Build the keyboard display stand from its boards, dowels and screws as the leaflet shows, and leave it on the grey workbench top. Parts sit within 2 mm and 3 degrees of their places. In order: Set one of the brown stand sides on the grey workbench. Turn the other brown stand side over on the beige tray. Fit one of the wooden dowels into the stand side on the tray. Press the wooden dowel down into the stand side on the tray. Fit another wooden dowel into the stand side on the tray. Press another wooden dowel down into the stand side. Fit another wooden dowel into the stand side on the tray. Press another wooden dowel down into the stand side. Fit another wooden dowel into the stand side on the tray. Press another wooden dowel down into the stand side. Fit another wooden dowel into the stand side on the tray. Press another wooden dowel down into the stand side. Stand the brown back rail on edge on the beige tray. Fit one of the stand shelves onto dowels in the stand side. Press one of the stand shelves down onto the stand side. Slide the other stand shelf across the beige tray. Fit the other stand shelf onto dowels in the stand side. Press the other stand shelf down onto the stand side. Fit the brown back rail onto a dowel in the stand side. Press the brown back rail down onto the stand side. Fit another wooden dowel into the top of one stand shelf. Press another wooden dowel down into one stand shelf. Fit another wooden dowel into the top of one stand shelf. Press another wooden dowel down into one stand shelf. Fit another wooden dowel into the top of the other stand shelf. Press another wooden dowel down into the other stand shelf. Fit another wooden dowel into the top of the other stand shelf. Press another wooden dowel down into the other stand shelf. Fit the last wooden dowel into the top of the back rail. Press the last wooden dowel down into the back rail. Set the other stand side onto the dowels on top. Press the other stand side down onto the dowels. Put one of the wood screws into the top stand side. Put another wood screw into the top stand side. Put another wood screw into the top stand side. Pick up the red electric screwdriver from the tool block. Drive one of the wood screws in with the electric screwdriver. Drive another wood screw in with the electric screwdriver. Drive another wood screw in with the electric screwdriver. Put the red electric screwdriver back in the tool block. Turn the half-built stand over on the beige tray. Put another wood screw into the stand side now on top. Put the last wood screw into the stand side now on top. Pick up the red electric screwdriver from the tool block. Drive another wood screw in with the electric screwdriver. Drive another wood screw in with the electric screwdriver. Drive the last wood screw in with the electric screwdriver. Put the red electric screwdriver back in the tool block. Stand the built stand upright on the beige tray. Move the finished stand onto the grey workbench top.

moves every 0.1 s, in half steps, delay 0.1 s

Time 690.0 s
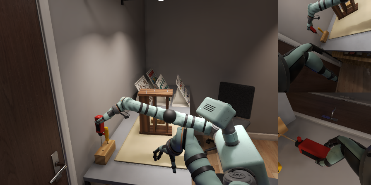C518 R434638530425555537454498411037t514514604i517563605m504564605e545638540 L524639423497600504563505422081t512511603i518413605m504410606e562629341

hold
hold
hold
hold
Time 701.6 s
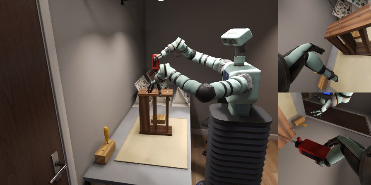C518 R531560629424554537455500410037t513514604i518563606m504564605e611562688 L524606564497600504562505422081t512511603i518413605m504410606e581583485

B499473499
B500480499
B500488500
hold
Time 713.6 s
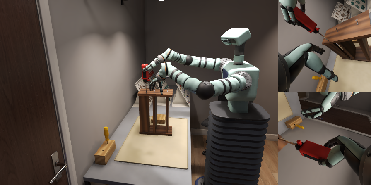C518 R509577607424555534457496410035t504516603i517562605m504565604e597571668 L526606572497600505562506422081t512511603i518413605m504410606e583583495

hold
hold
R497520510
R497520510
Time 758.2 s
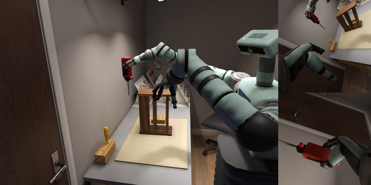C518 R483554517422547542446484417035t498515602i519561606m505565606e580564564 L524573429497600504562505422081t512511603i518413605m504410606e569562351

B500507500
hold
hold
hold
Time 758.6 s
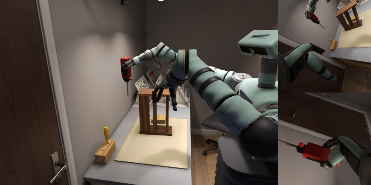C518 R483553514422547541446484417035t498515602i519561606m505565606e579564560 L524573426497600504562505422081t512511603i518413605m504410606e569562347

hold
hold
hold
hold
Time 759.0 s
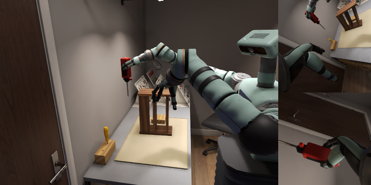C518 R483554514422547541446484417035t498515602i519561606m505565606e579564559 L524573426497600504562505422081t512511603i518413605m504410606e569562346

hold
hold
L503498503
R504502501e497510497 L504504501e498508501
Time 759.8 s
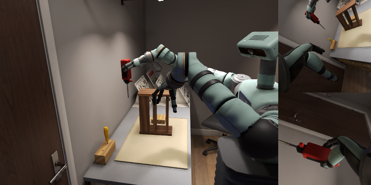C518 R483557514422547541446484417035t498515602i519561606m505565606e578568560 L524576426497600504562505422081t512511603i518413605m504410606e569565346

R501536502500500500500e493544502 L503538503e496536499
R504534501e491540502 L503534503e496536501
R506534500e491544502 L504534501e493540502
R504536501e489548503 L504538499e491544502
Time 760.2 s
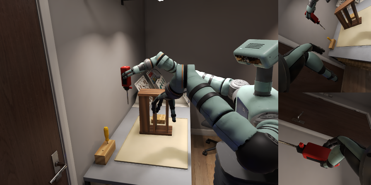C518 R482567514422548541446484417035t498515602i519561606m505565606e577578561 L523585426497600504562505421081t512511603i518413605m504410606e568573346

R502536501e489546503 L502538499e491542502
R504532499500500500500e489542503 L502534501501500498500e491538502
R504534501e489544503 L504534501e491540502
R504536501e489546503 L504538501e491542502
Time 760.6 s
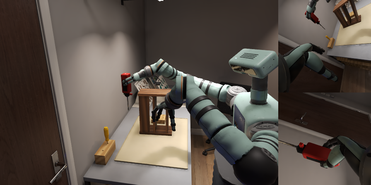C518 R482576514422548541446484417035t498515602i519561606m505565606e575589562 L523595426497600504562505422081t512511603i518413605m504410606e567583345

R504536501e489544503 L502536501e491542502
R504536501500500500500e488546505 L502536501e489542501
R504536501e486546504 L504538501e489542501
R502536501e486544504 L504538501e489542501
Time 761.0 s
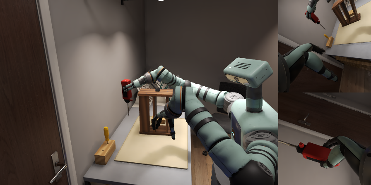C518 R482585514423548541446484417035t498515602i519561606m505565606e573599563 L523604426498600504562505422081t512511603i518413605m504410606e566592345

R502536501e486544504 L502536501e489542501
R504532499e486544504 L502534501e489540503
R504534501e486546504 L504536501e489542501
R504534501e486544504 L504534501e489542501
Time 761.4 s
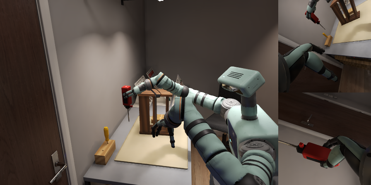C518 R482596514423548541446484417035t498515602i519561606m505565606e570611565 L523614426498600504562505422081t512511603i518413605m504410606e564603344

R504534501500500500500e486544504 L504536501e489542501
R504532501e484544504 L504534501e487542502
R504530499e484542504 L504532501e487540502
R504532501e484542504 L502534501e489540503
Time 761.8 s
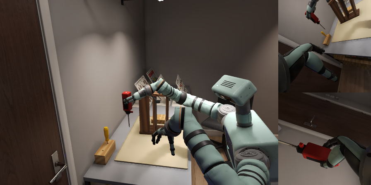C518 R482604514423548541446484417035t498515602i519561606m505565606e567621566 L523622426497600504562505422081t512511603i518413605m504410606e563612344

R504532501e484544506 L502534499e487544502
R504534499e482548505 L504536499e485548502
R504532499e482546505 L504534501e487544502
R506532500e482546505 L506532500e484546504
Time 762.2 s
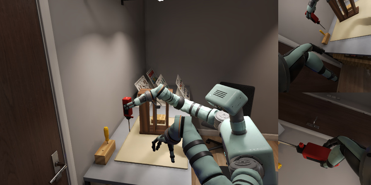C518 R482611514423548541446484417035t498515602i519561606m505565606e564628567 L523630426498600504562505422081t512511603i518413605m504410606e562620344

R508526500e482544503 L506530500e482548503
R508516500e483536501 L506522500e482542505
R508508500499500502500e487526501 L506512500499500502500e484532506
R506500500 L506502500e488518505
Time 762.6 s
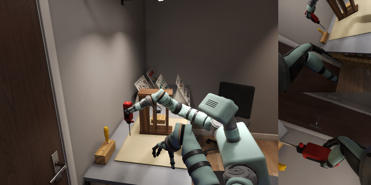C518 R482618514423548541446484417035t498515602i519561606m505565606e560638569 L524637426497600504562505422081t512511603i518413605m504410606e559631344

R506494500
R506496500
hold
R502500501502500501500 L502500501
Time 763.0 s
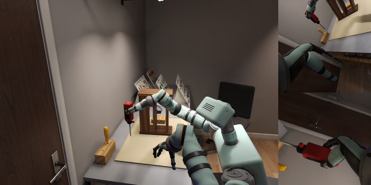C518 R483618514422547541446483417035t498515602i519561606m505565606e560638569 L524637426496600504562505422081t512511603i518413605m504410606e559631344

hold
R484506506
R458514515
R442516521
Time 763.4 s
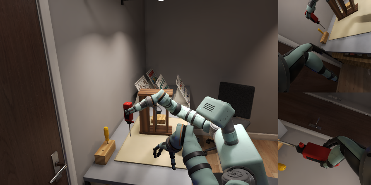C518 R480619515422547542446484417035t498515602i519561606m505565606e559640568 L524637426497600504562505422081t512511603i518413605m504410606e559631344

R435512523498500501500
R436508521
R436506521 L504498501
R436506521
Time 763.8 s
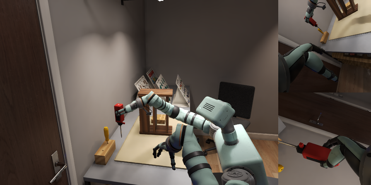C518 R465622519422548541446483417035t498515602i519561606m505565606e555643563 L524637426497600504562505422081t512511603i518413605m504410606e559631344

R438506521
R438512521499502502500
R439518522
R444524521
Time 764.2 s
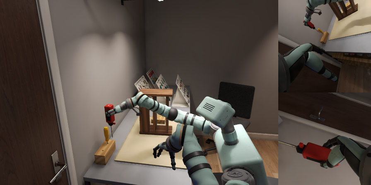C518 R450625524423548541446483418035t498515602i519561606m505565606e550643555 L524637426497600504562505422081t512511603i518413605m504410606e559631344

R449532519499500504500
R456544514
R465554513
R478552510
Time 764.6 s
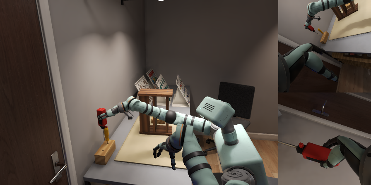C518 R439633527422547541446482418035t498515602i519561606m505565606e548645551 L524637426497600504562505422081t512511603i518413605m504410606e559631344

R490546505
R499536502
R504528501
R504518501
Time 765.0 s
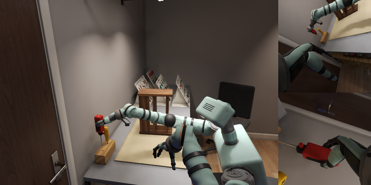C518 R435644529422547541446482418035t498515602i519561606m505565606e547651550 L524637426497600504562505422081t512511603i518413605m504410606e559631344

hold
hold
R506496500
R509498498
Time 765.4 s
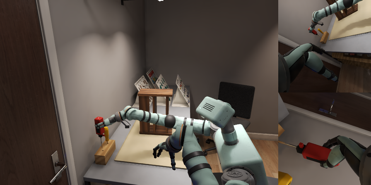C518 R435647529422547541446481418035t498515602i519561606m505565606e547653550 L524637426497600504562505422081t512511603i518413605m504410606e559631344

R509502496
R509502496499500502500
R507502496
hold
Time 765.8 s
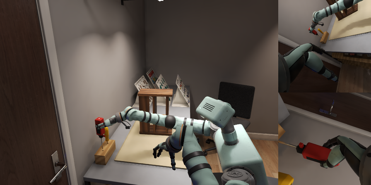C518 R436648528422546541446481418035t498515602i519561606m505565606e548654552 L524637426497600504562505422081t512511603i518413605m504410606e559631344

R507496498
R506496500
hold
hold
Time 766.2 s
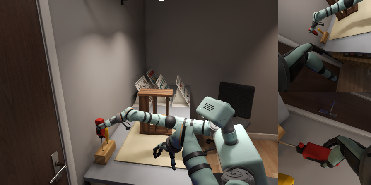C518 R436648528422546541446481418035t498515602i519561606m505565606e548655552 L524637426497600504562505422081t512511603i518413605m504410606e559631344

R504498499
R504502499
R504504501
R504506501
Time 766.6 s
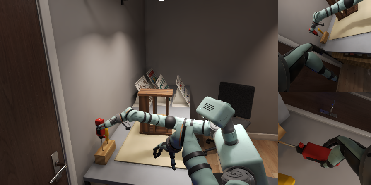C518 R436649527422547541446481418035t498515602i519561606m505565606e548655552 L524637426497600504562505422081t512511603i518413605m504410606e559631344

R506506502
R506506500
R504504499
R504504499
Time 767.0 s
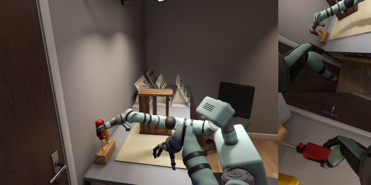C518 R436652528422547541446481418035t498515602i519561606m505565606e548657552 L524637426497600504562505422081t512511603i518413605m504410606e559631344

hold
hold
hold
R506506502
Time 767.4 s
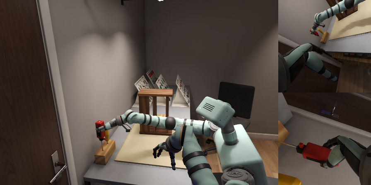C518 R436653528422547541446481418035t498515602i519561606m505565606e548657552 L524637426497600504562505422081t512511603i518413605m504410606e559631344

R506516500498500499500
R504522501
R504524501499500498500
R504524499497498495500
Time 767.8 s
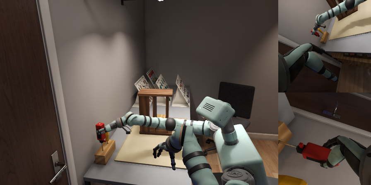C518 R436657528422547541446481418035t498515602i519561606m505565606e548659553 L524637426497600504562505422081t512511603i518413605m504410606e559631344

R504522499
R506520502499500498500
R506516502
R504512501
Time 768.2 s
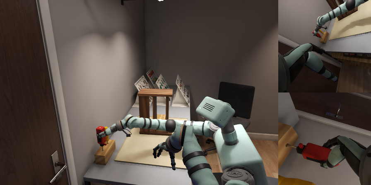C518 R436664528423550539446481418035t498515602i519561606m505565606e549662553 L524637426497600504562505422081t512511603i518413605m504410606e559631344

R504508499
R504502499
hold
hold
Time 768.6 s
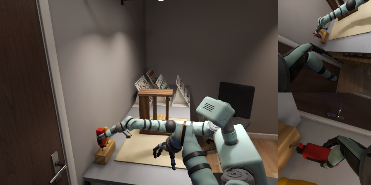C518 R436666527423550539446481418035t498515602i519561606m505565606e549663553 L524637426497600504562505422081t512511603i518413605m504410606e559631344

R506496502t504515498i499492498m500494498
Rt501505500i500497500m500498500
Rt500499500i500501500m500501500
Rt500499500i500501500m500501500
Rt500499500i500502500m500502500
Rt500498500i500502500m500503500
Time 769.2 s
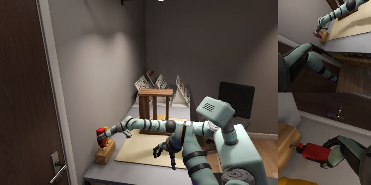C518 R436666528423550539446481418039t498513603i520562606m505566606e549664553 L524637426497600504562505422081t512511603i518413605m504410606e559631344

Rt502495500i500507500m500505500
Rt508490501i499512499m499509499
Rt511487501i499515499m499512499
Rt510490501i498511499m499508499
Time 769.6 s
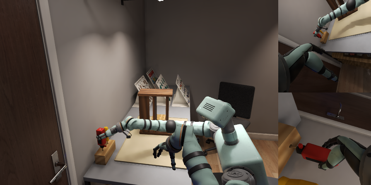C518 R436665528423550539446481418054t503506603i519572605m505574606e549663553 L524637426497600504562505422081t512511603i518413605m504410606e559631344

Rt507495501i499506500
Rm499501500
Rt503500500
hold
Rt501500500
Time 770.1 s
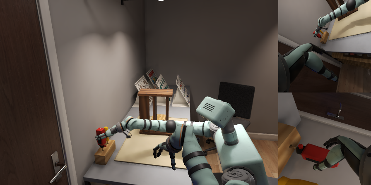C518 R436665528423550539446481418068t512499604i518580605m504580605e549664553 L524637426497600504562505422081t512511603i518413605m504410606e559631344

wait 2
R522484490e505496510
R541472481
R548468478
R548468478
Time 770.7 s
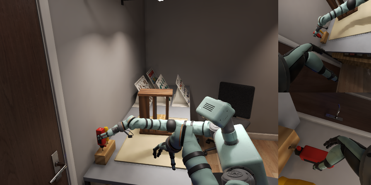C518 R440663525423550539446481418068t512499604i518580605m504580605e550663556 L524637426497600504562505422081t512511603i518413605m504410606e559631344

R545470480
R541472481
R527480487
hold
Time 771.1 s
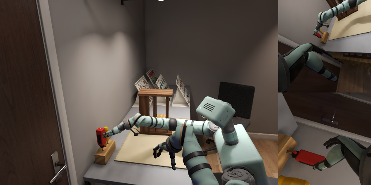C518 R449657521423550539446481418068t512499604i518580605m504580605e553663560 L524637426497600504562505422081t512511603i518413605m504410606e559631344

hold
hold
R504496501
R504494501 L504494501
R506478500499500502500e502488494 L506482500e498490501
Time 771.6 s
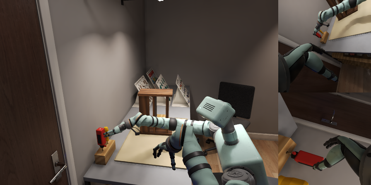C518 R450656520423550539446481418068t512499604i518580605m504580605e553663561 L524637426497600504562505422081t512511603i518413605m504410606e559631344

R508458500e508470488 L508464500501500502500e504472501
R508444500e512454481 L508450500e504458501
R508444500e511450478 L508446500e501454504
R504454501e509454478 L502452501e498456506
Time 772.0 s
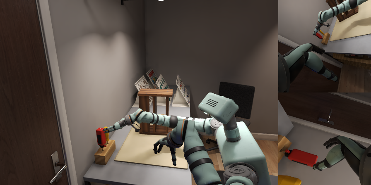C518 R451648520422549539446480418068t512499604i518580605m504580605e554656559 L525630426496600505562506422081t512511603i518413605m504410606e560625344

R498468501e509460478 L498462501e499460504
R496482501e511466478 L495476503498500499500e504464501
R497498503e507484483 L495492503498500499500e502476501
Re501498490
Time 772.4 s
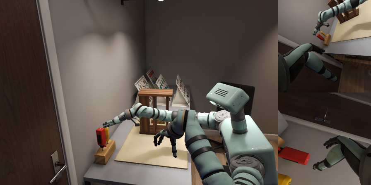C518 R451640520423550539446480418068t512499604i518580605m504580605e557646554 L524622426496600504562505422081t512511603i518413605m504410606e562614345

hold
R502496501
R504494501500500500500
R506490500
